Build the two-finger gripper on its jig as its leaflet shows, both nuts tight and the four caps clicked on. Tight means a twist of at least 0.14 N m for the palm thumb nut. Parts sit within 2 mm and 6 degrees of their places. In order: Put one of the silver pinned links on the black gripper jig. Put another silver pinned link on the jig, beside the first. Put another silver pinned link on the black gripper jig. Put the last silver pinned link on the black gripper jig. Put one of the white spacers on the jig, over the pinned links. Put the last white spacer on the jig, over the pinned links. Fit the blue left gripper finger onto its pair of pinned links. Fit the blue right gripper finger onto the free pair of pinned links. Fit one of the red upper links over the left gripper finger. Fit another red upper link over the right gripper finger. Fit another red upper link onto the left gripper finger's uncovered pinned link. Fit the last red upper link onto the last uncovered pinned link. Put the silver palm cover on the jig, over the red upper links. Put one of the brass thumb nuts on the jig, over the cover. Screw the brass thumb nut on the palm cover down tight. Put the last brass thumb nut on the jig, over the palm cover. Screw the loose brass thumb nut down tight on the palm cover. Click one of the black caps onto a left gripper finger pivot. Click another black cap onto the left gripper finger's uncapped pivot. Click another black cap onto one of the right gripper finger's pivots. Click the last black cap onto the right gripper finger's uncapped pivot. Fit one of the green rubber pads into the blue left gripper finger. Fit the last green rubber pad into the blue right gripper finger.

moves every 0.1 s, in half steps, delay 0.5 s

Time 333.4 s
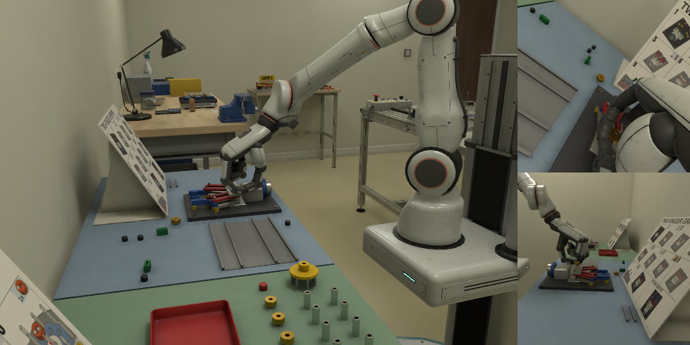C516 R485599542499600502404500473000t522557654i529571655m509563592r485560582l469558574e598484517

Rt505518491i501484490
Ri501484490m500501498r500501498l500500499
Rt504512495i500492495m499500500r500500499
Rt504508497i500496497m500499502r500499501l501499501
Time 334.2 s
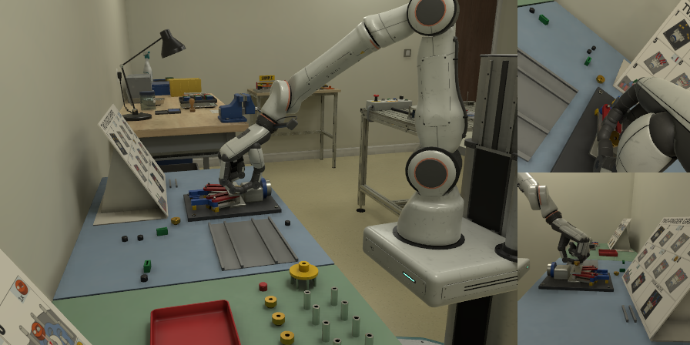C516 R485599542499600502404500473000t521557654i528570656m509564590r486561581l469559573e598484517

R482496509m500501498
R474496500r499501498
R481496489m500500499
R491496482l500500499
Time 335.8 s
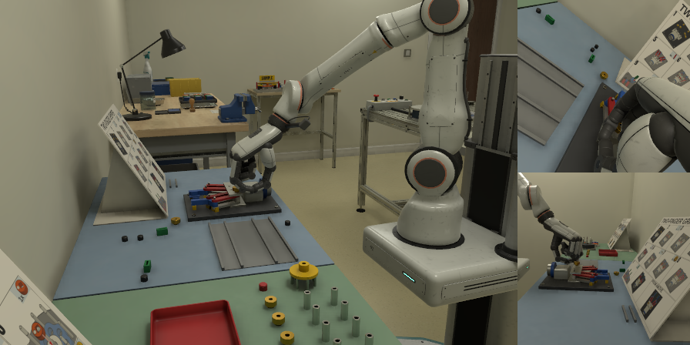C516 R492599543499600502403499474000t521558654i527572656m509563595r485559584l469558577e604484514

R461498484t499513494i502494496r500500499l500500499
R493496485i501494495r500500499l501500500
R532496498t499512494i501494495m500500501r500500501
R566498515t500513493i500491494l501500501
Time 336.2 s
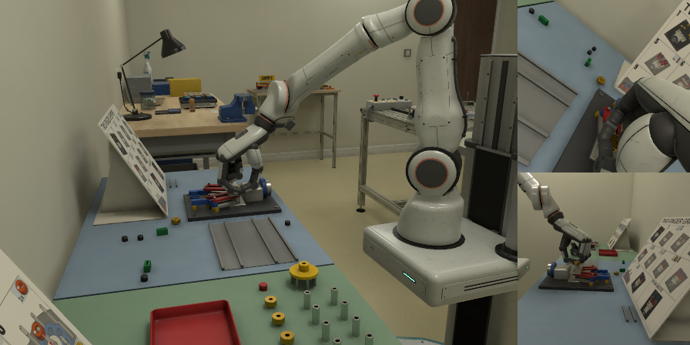C516 R482599541500600502404500473000t524555654i527569655m510563592r486560582l469559575e596484518

R585496522t502519490i503485491m501500500r499500500
R581498522m500500498r500501498l500501499
R541500524t502518490m500501497r500501497l500501498
R499500524t502516491i503486491
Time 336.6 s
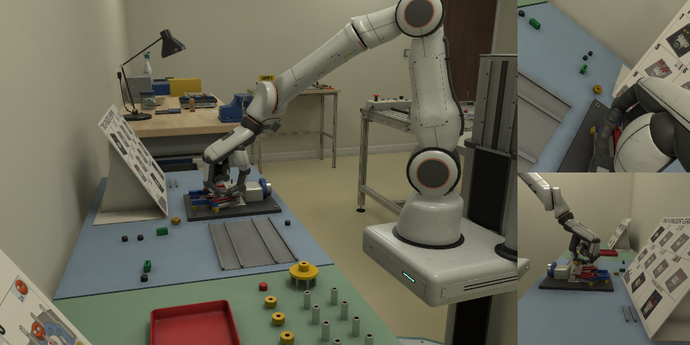C516 R475599537500600502403500474000t526556655i529571656m509563592r486560582l469558574e593485518

R479502518i503487492
R475500516t502514493i502490494
R469500515t502516493i502491494m500500501r500500501
R463500512t502520490i502490492
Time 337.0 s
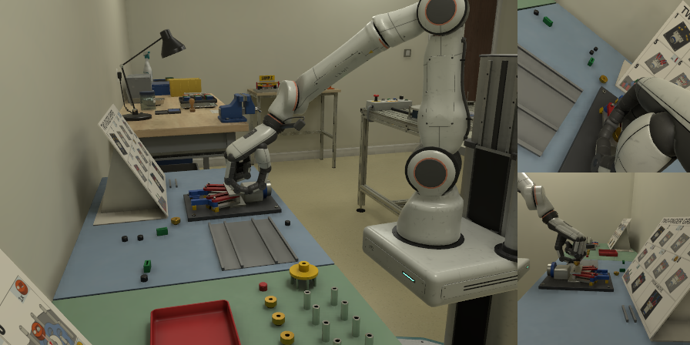C516 R491598541498600502403499474000t525558655i527572656m509563592r485560582l469558575e605484514

R460500511t502523490i502491492r499500500
R459502510m500500499r499501499
Rl500500499
Rr500501499
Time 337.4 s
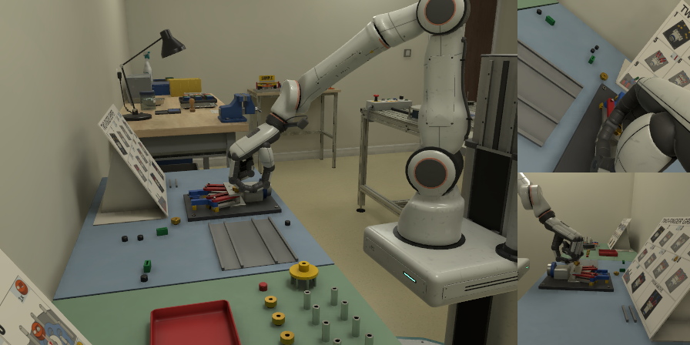C516 R491599543498600502404499472000t525553655i528568655m509564589r486561580l469559573e602484515

hold
Rr500500499
hold
hold
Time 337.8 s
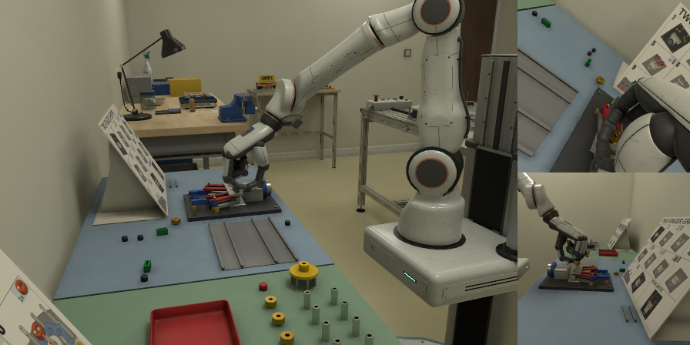C516 R486598542498600502404498472000t525554655i528568655m509564590r485561580l469559573e600484516

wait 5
R477508508
R466508498
R476506489t502518492i501490493
R497500481t500511495i500495496l501500501
R514498489t500506497i500498498m500499503r500499503l501499503
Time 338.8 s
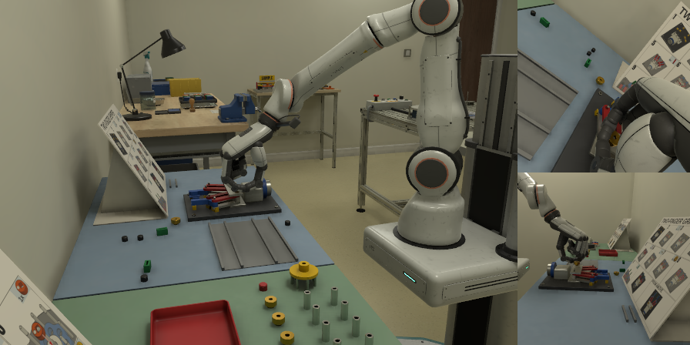C516 R486598542498600502404499473000t525554655i528568655m509564589r486561579l468559572e600484516

R532500501t500506497i500497498m500499505r500498504l502499504
R547500510t502514492i502489493l501499503
R551498513t503517490i503485490m500500501r500500499l501500500
R526498519m500501497l500501498
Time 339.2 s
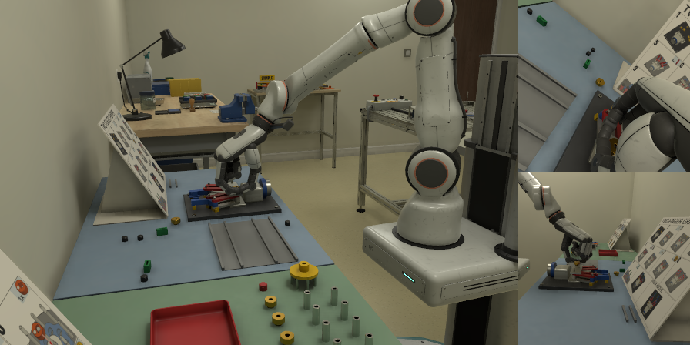C516 R482599540499600502403500474000t525558654i528571656m509564589r486561579l468559572e598484517

R493500523r500501497
R480502520m500501497r500501498l500501498
R477500517i503486491r500501498
R469500515m500500499
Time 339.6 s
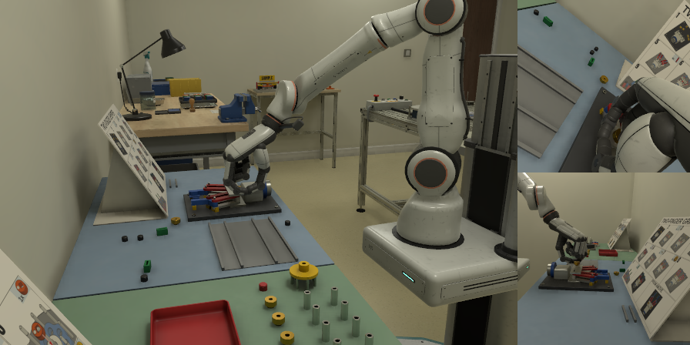C516 R490599540499600502403499474000t524558654i531572656m509563594r486559583l469558576e603484515

R464500514t504519491i503489492
R460500511t504522491i502490492
R458498512i502492492
hold
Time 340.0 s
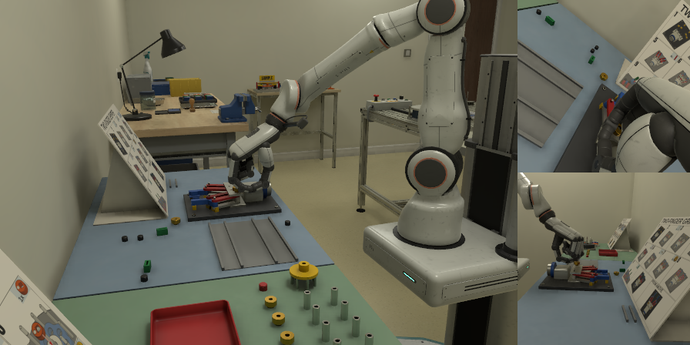C516 R491598543499600501404499473000t523556654i528570655m509564590r486560580l469559573e603484515

R484510515
R486510516
hold
Rt504521491
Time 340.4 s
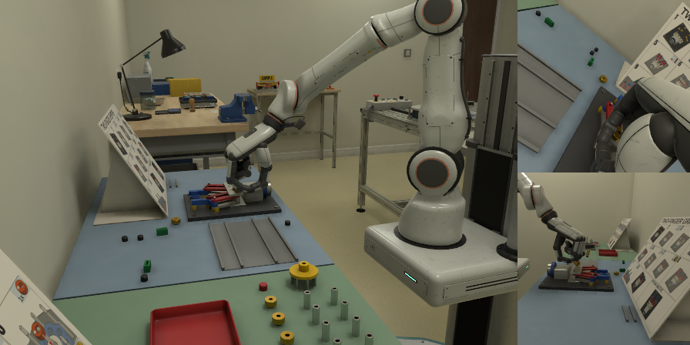C516 R487598542497600502404497472000t523554654i528567655m509564589r486561580l469559572e601484516

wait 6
R474510507
R464510499
R475512490
R494508483i503485490
R512500490t501513494i501493495
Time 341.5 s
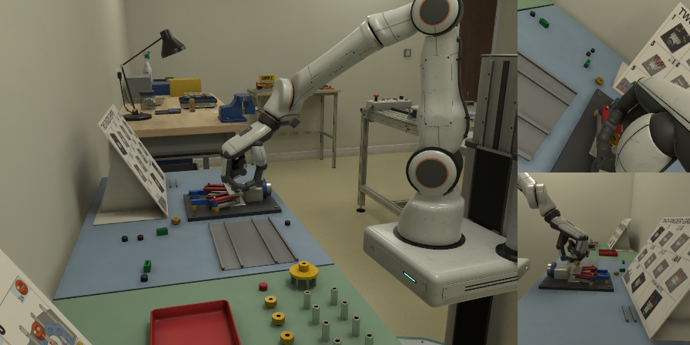C516 R486597542498600502404498473000t523554654i528567655m509564589r486561580l469559572e600484516

R532498501t500507497i500497498m500499503r500499502l501499502
R550498511t501506497i501498498m500499505r500499504l501499503
R552498514t502512494i502492495l501499503
R525498520t503517491i503486491m500500501r500500501l501500501
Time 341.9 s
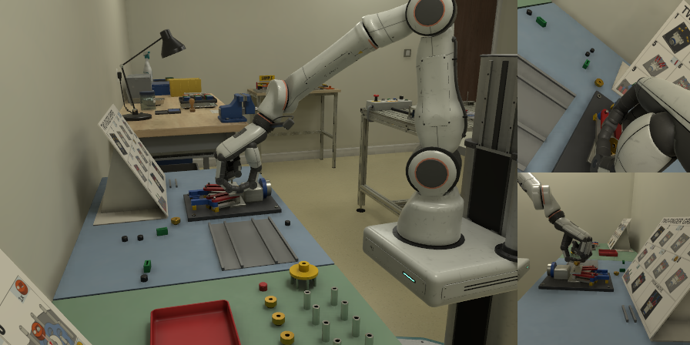C516 R482599540499600502403500474000t525557654i528570655m509564589r486561580l469559572e598484517

R494500525t504518490i503484490m500501498r499501498l501501499
R480502520t503517490m500501497r499501497l500501498
R477502517t503516492i502488492m500501497l500501498
R472500516t503516493i502490494l500500499
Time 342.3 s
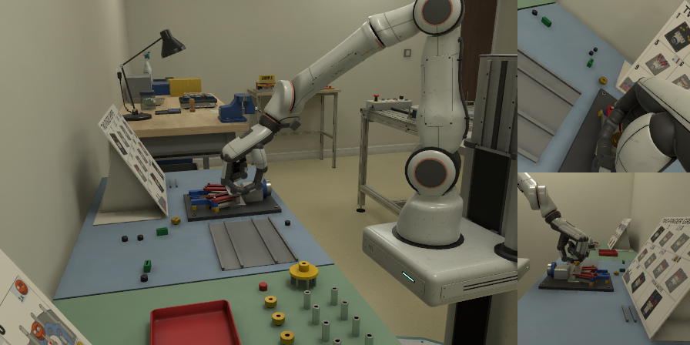C516 R488598540499600502403499474000t524557655i527572656m509563592r486560582l469558574e603484515

R466500514t503518492i502490493
R463500512t504521490i502490491
R459500514r500501499
R465504515m500500499l501500499
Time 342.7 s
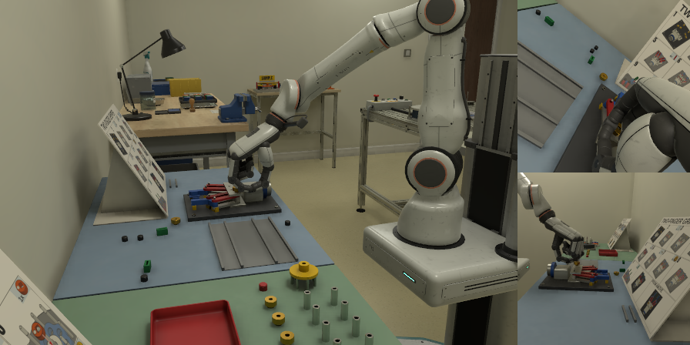C516 R491598542499600501404499473000t523556654i527570655m509563592r485560582l469559574e603484515

Ri502490492
R485512514r500500499
R485512514
hold
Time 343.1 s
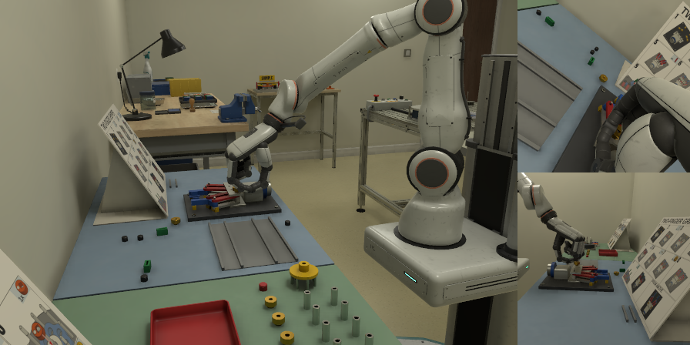C516 R487597542497600502404498472000t523554654i528568655m509564590r485560581l469559573e600484516

hold
hold
hold
hold
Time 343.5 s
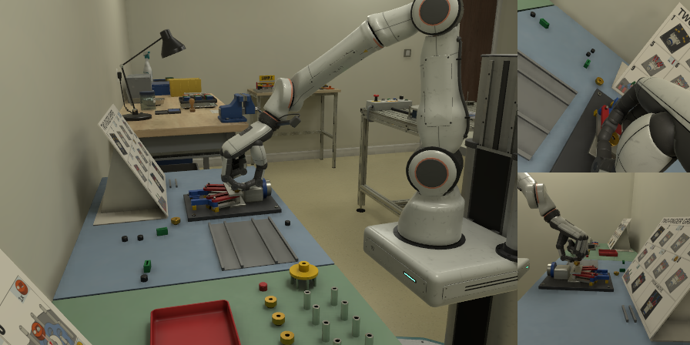C516 R486597542498600501404498473000t523554654i528568654m509564589r486561580l469559572e600484516

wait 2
R496508505
R503502493
R503492493
R500482496t504518491
R500482500t504516492i503488492
R502492499m500500501
R502500499l500500501
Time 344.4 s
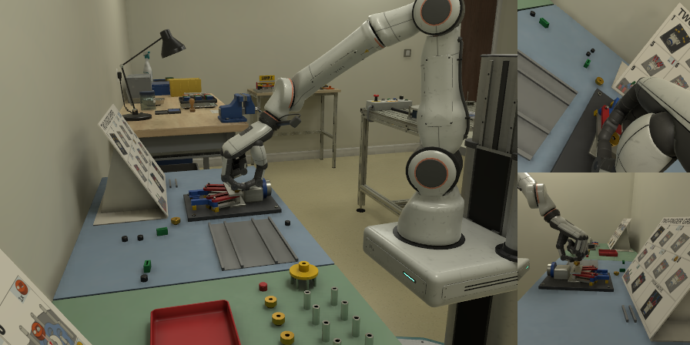C516 R486597542498600503404499473000t523556654i527570655m509564589r486561580l469559572e602484516

Rt504518491i503486491
hold
Rl501500500
Rt504516492i503487492
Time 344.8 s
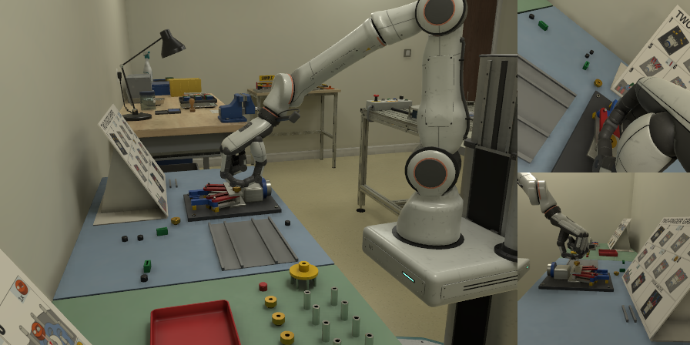C516 R486594541499600502403500474000t523557654i527571655m509564589r486561580l469559572e603484515

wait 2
R493500507500518500500t504515492i503488492r500500501
R485498517500536500500t503508495i501496496m500500503r500499502l501499502
R483498518500540500500t502493499i499511500m500499506r500498506l501498505
R483498518503540501500t501483503i497519501m500499508r500499508l501497510
